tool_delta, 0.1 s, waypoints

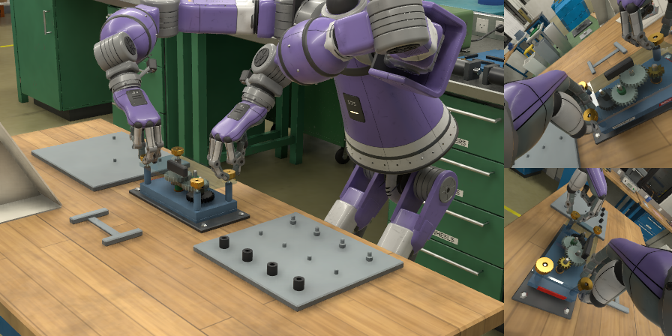R -210 570 1624, -1 100 1, 54 2 -84, 17, tips 13 29 124, 24 62 125, 6 61 125, -10 40 59. L -38 570 1537, 1 100 0, 74 0 67, 18, tips 15 -31 124, 24 -64 125, 6 -63 125, -10 -40 59. Base. Camera 662, 0 34 94, 100 -1 0

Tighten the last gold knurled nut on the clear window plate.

R500499500499501574485t504519494i498490497m500492496r500502497 L500500500501501574486t502481494i498510497m500507497r500498497 B500500500
